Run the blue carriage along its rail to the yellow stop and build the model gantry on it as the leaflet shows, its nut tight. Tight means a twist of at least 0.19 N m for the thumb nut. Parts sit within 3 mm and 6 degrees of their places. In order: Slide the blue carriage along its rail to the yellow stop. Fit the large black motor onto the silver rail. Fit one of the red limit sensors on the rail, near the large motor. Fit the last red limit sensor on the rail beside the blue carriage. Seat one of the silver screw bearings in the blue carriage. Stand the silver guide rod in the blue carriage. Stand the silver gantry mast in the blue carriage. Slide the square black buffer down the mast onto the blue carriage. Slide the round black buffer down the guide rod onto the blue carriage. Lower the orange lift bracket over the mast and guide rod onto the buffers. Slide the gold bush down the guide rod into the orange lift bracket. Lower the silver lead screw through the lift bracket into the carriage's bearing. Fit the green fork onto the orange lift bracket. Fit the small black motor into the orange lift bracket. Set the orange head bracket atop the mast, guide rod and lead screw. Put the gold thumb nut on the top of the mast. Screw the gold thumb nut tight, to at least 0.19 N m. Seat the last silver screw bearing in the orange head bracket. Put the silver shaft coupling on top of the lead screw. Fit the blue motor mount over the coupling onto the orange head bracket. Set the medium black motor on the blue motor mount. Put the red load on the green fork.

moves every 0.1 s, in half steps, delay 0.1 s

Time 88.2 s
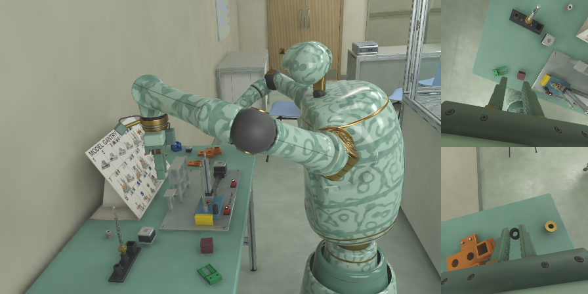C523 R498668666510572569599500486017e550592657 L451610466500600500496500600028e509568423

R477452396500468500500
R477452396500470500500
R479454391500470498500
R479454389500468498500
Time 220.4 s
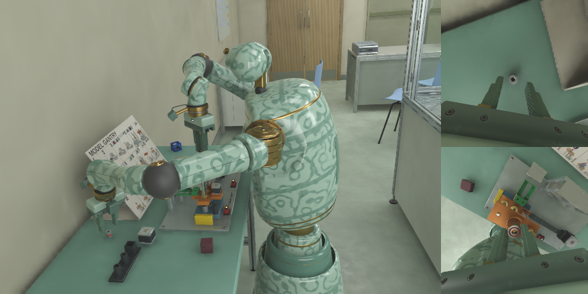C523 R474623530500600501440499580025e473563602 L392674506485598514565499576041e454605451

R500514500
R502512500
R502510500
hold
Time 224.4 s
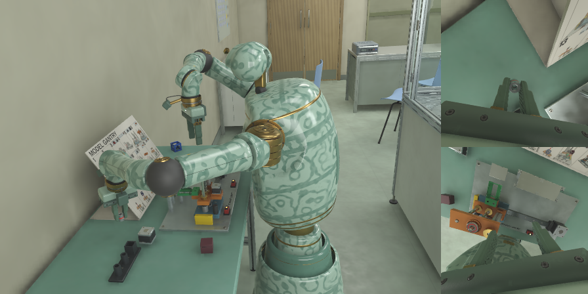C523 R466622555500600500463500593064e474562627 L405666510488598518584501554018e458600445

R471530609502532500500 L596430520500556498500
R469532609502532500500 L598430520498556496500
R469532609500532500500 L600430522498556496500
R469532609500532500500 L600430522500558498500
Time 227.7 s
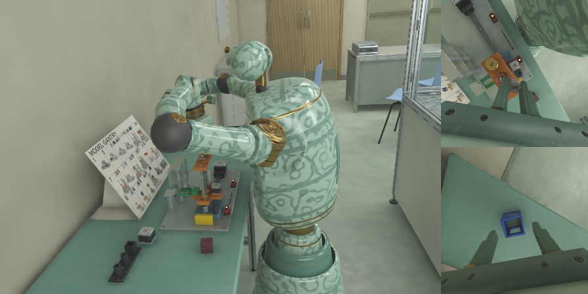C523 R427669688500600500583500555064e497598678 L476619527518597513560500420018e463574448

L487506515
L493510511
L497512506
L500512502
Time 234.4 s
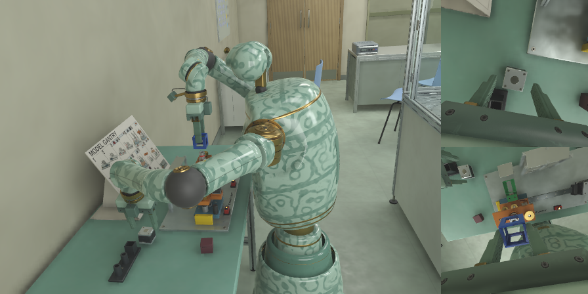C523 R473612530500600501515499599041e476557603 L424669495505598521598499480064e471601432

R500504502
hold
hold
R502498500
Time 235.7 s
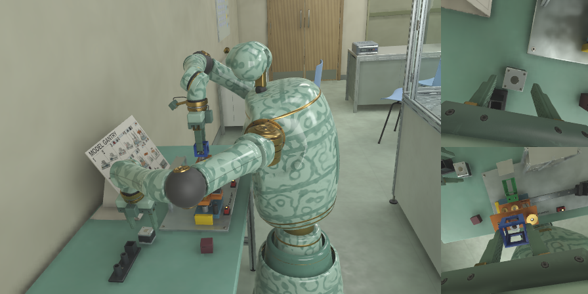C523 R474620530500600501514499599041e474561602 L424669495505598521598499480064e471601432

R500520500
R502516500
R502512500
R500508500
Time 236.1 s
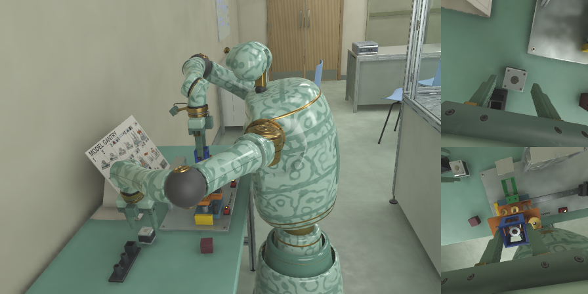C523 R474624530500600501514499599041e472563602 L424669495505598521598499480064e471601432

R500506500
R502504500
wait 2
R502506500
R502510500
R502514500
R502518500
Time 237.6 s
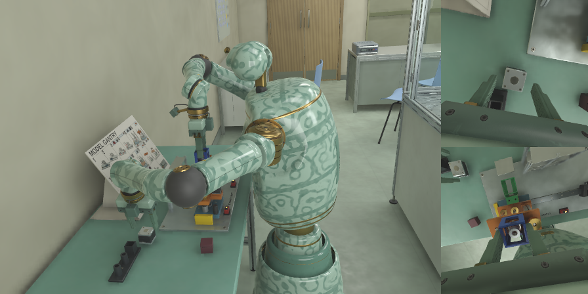C523 R474625530500600501514500599041e472564602 L424669496505598521598499480064e471601432

R502502498
R502498498
R502496498
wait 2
R502496498500498500510
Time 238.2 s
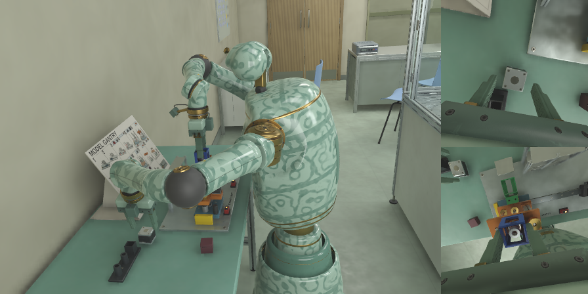C523 R474625530500600501514499599041e472564602 L424669496505598521598499480064e471601432

R502496498500498500509
R502496500
hold
R500496502 L502504500
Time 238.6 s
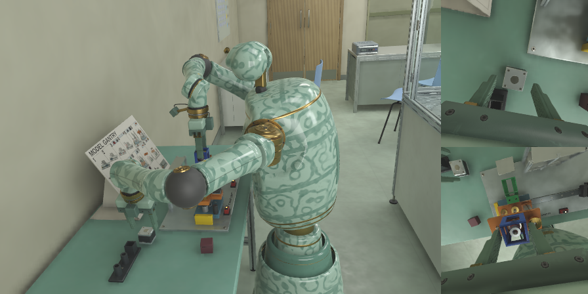C523 R474624530500600501513499599050e472563602 L424669495505598521598499480064e471601432

R502490500 L502514500
R502480500 L502528504
R502470500 L502538506500500502500e493506507
R502468500 L500534506e493506507
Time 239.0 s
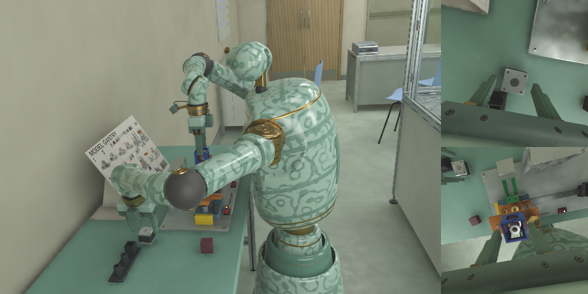C523 R474621530500600501513499599050e473562602 L425674496505598521598499480064e470603432

R502476500 L502520506
R500486500 L502508502
L500502500
hold
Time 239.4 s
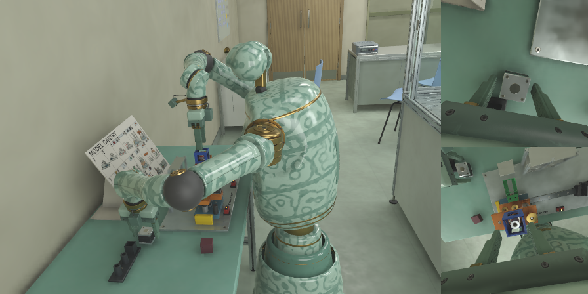C523 R474617530500600501513499599050e475560602 L425678497504598521598500480064e469604433

hold
L502498502498500500468
hold
L500498500500500500500
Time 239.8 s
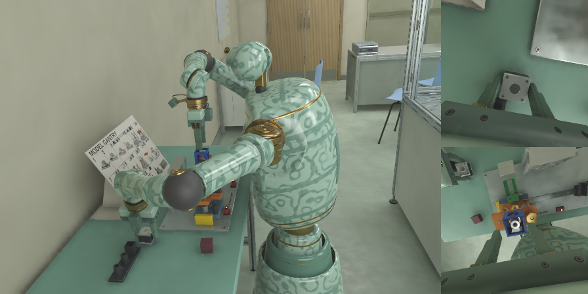C523 R474617530500600501513499599050e475559602 L425678497504598520598500480049e469604433

hold
hold
hold
R495492514 L502490502
R489484533 L506478503500504500500
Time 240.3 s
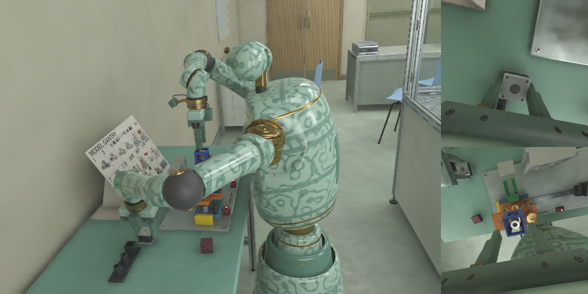C523 R474617530500600501513499599050e475559602 L425678497504598520598500480042e469604433

R479478558 L515454509500514500500
R468474579 L527432516500522500500
R461472591 L540412525500534500500
R458476598 L551404530500544500500
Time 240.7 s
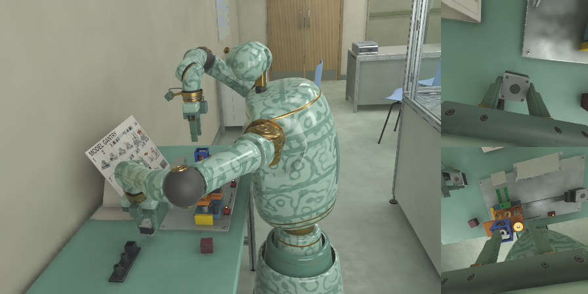C523 R470613539500600500513500599050e475558614 L427671498505598520596500474042e470600432

R456480600 L557402531500548500500
R458482600 L557402533500550498500
R458484600 L557402533498552498500
R458488602 L559402533498552500500e492444525
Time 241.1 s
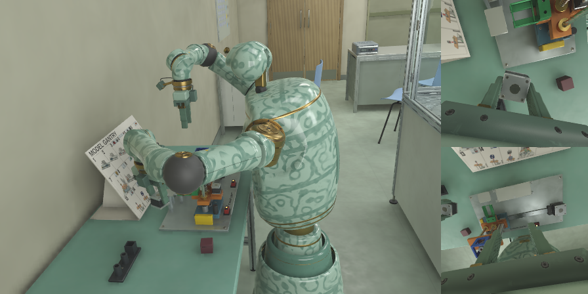C523 R460608560500600500513500599050e479557633 L437651504511598518583501444042e470592433

R456490604500502502500 L559402535500552500500e492438529
R456494604 L561402535500552498500
R456498602 L559406533500552498500
R454498602502500500500 L559408533500554498500
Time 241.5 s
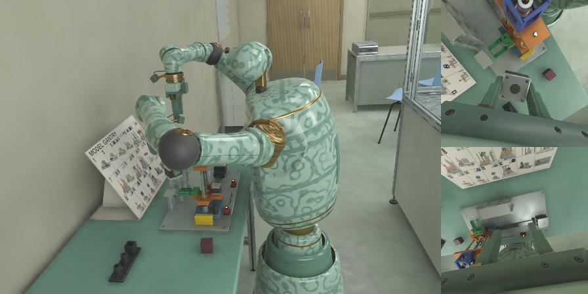C523 R449606585500600499514501599050e486559648 L452627513517598511551501414042e469580439

R456500602 L563424535500556498500
R458504600 L561442537500556498500
R458508598 L557468533500552498500
R459512592 L548490528500546498500
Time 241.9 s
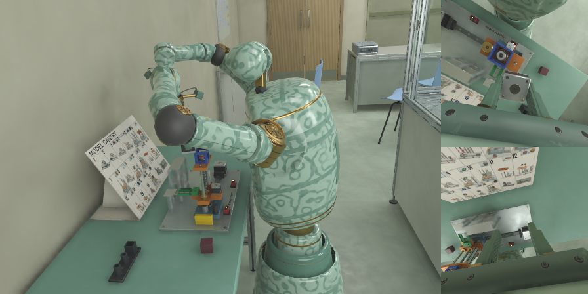C523 R439607607500600499514500599050e491562658 L465610521521598503511501401042e466568448

R466514575 L534502519500532500500
R475512558 L519506510500516500500
R483508536 L508508503
R492506519 L502506500
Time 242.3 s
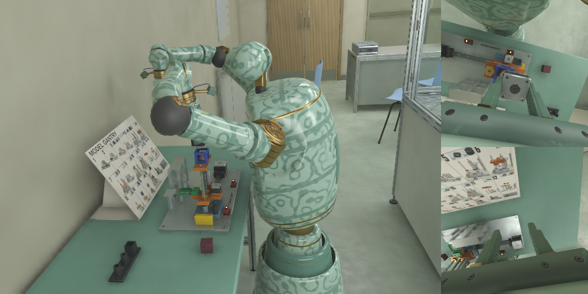C523 R431609624501600500514500599050e493565662 L472610525521598498487501401042e464566454

L502504500
R500500502 L502502500
L502500500500502500500
hold
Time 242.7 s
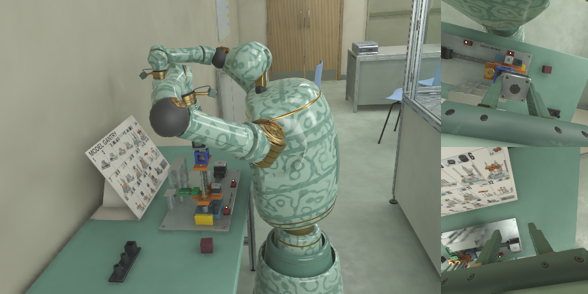C523 R430610627500600500514500599050e493565662 L472611526521598498486501401042e463567454

hold
L502498506
L503500514
L502502520
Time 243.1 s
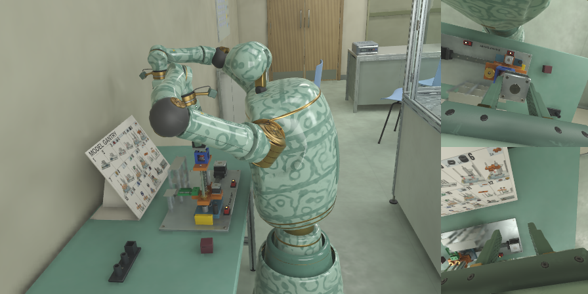C523 R430610627500600500514500599050e493565662 L472612526521598498486501401042e463567455

L502504524e492494521
L503508518e493496517
L501510510e493504507
L500512504e494506502
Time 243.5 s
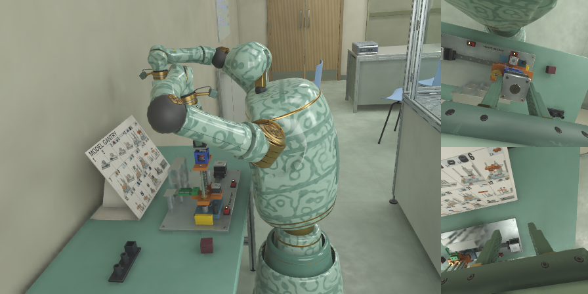C523 R430611627500600500514500599050e493565662 L473613531522598498486501401042e461566459

L502510502500500498500e496504502
L502506500
L500504500
hold
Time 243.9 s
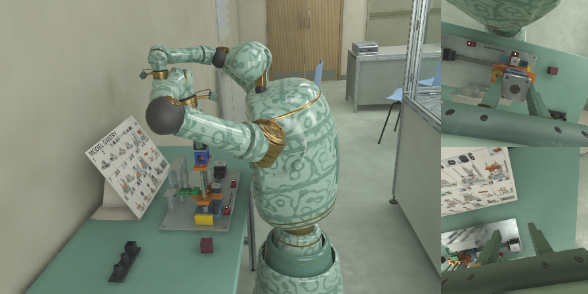C523 R430610627500600500514500599050e493565662 L473616531522597498486501401042e460567460

hold
hold
L502506500
L502508500
L502512500
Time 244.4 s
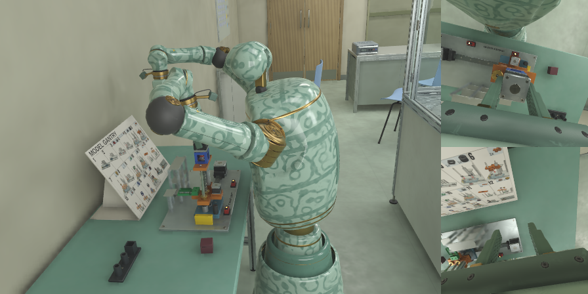C523 R430610627500600500514500599050e493565662 L473616531522597498486501401042e460567460

L502516500
L502518500
L502518500500500500500
hold
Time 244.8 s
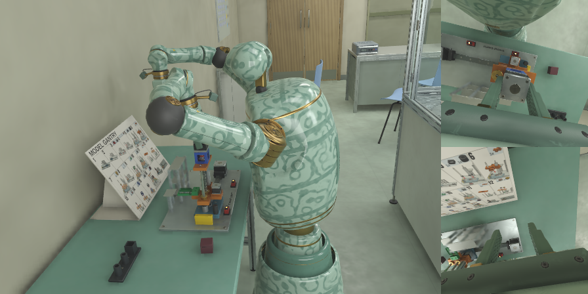C523 R430610627500600500514500599050e493565662 L473616531522598498486501401042e460567460

hold
L502516500
L502512500
L502506500
L502500500
L502496500
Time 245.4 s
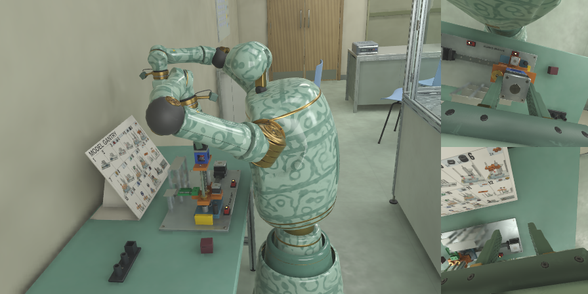C523 R430611627500600500514500599050e493565662 L473616531522598498486501401042e460567459

L502494500
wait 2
L502496500500500500510
L502496500500500500509
hold
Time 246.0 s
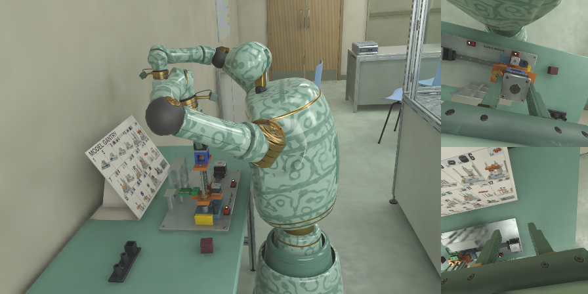C523 R430610627500600500514500599050e493565662 L473616531522598498486501401042e460567459

L500498500
L498494500
L498486500
L498472496
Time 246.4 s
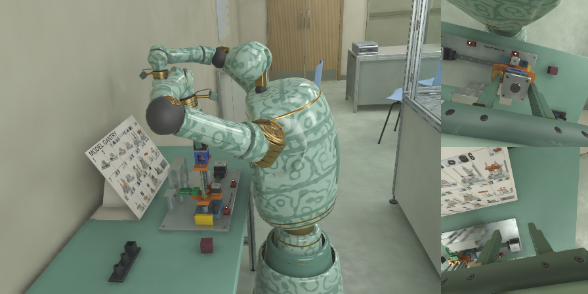C523 R430610627500600500514500599050e493565662 L473615531522598498486501401051e460567460

L493456491500500498500
L494450472500498496508
L495456444500496494500
L498478422497494490500
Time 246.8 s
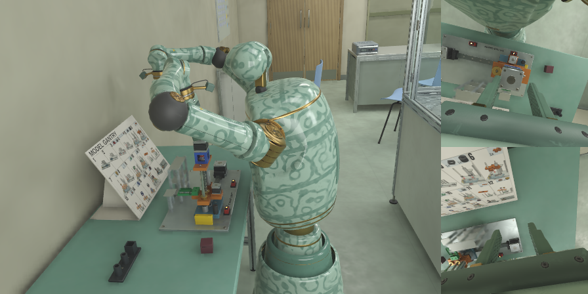C523 R430610627500600500514500599050e493565662 L471606528523597498486501401056e463564457

L501512414497494490500e538528427
L501548418497494490500e534544429
L500580430497496492500e527558436
L499598442499498492500e522564446
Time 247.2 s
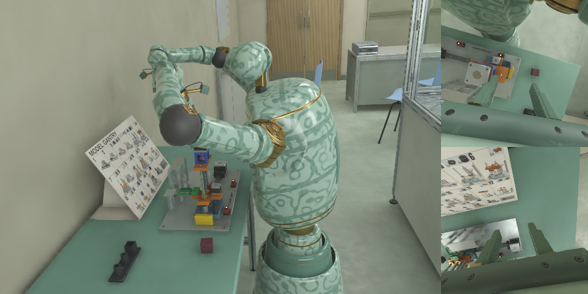C523 R430610627500600500514500599050e493565662 L471608511530595499491501400059e471570442

L500604450499496492500
L502604452498496494500
L502604452498498496500
L500604452500498496500
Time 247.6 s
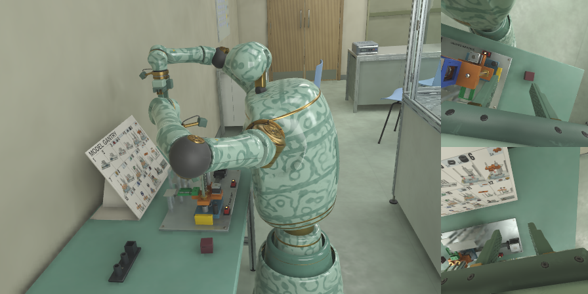C523 R430610627500600500514500599050e493566662 L470628500535594499494501400059e476585431

L500604452500496496500
L500600456500496496500
L501594462500498496500
L499580468500498498500e515520491
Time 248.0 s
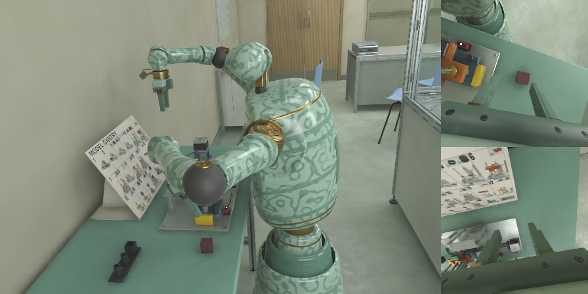C523 R430610627500600500514500599050e493566662 L470655488540592500497501400059e483597424

L500564476500498498500e510514495
L499544484
L499524490
L502512496
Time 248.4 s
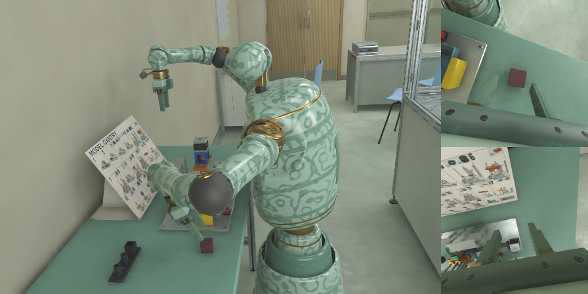C523 R430610627500600500514500599050e493565662 L470670482542591500498501400059e485601422

hold
hold
L500498500
hold
L502504500
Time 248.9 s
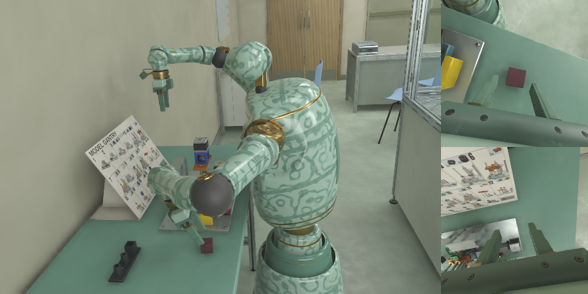C523 R430610627500600500514500599050e493565662 L470671481541591500498501400059e486602422

L506512498498498500500
L512524497
L516534499500500502500
L516530499
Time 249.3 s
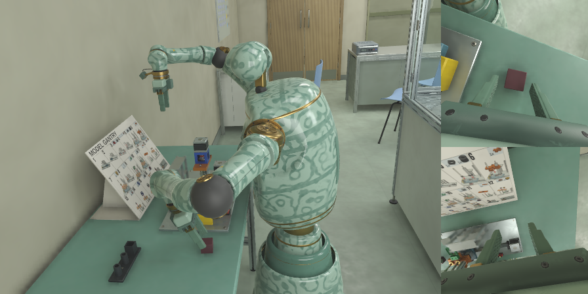C523 R430610627500600500514500599050e493565662 L472675481541591499499500400059e486603422

L510520499
L504508500500498500500
hold
hold
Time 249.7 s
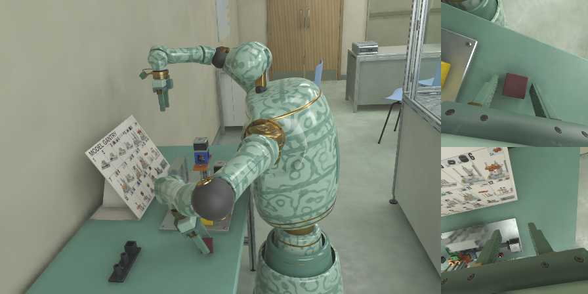C523 R430610627500600500514500599050e493565662 L474679481541591500499500400059e486604422

L502500500500500500472
hold
hold
hold
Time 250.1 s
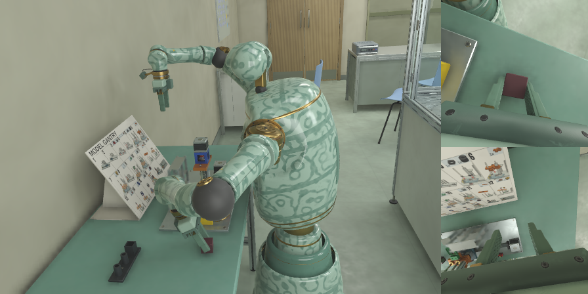C523 R430610627500600500514500599050e493565662 L474679481541591500499500400036e486604422

hold
L500498500500500500494
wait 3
L500492500
L498480502
L489460511500502500500
L480438520
